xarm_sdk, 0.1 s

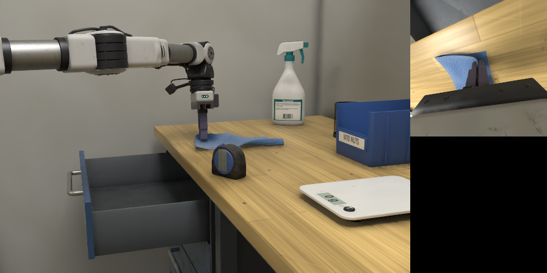R 858 297 206, -1 -15 -99, 10 98 -15, 2. Camera 514 -952 476, 26 94 -21, 96 -27 -2
arm.set_servo_cartesian([858.4, 297.2, 206.3, -171.5, 0.2, 174.0])
arm.set_gripper_position(18)

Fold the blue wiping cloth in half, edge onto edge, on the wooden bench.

arm.set_servo_cartesian([852.4, 301.4, 202.1, -164.2, 3.2, 173.8])
arm.set_gripper_position(7)
